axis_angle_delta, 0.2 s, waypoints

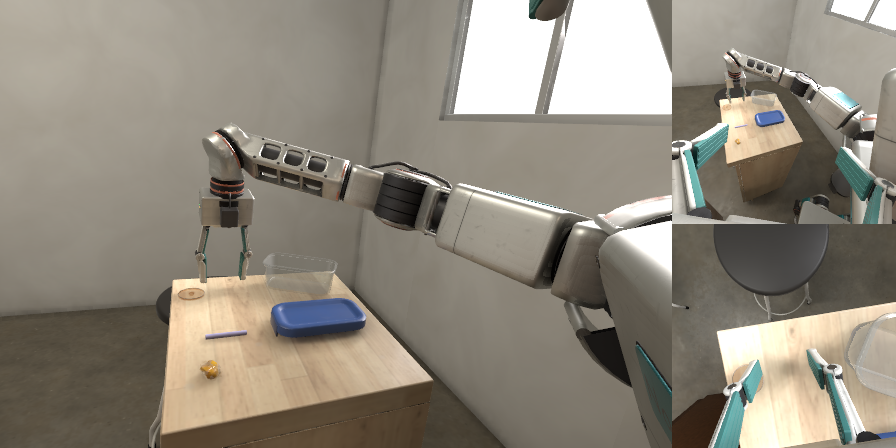R 825 -393 38, 10 -10 -99, -67 -74 0, 68. L 409 19 420, 25 -83 -50, -96 -27 -2, 144. Camera 339 196 355, 36 -90 -25, -91 -40 10

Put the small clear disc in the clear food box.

right position: 0.2 0.4 0.4; rotation: 0.00 0.00 1.00 2.0
left position: 0.0 0.0 0.0
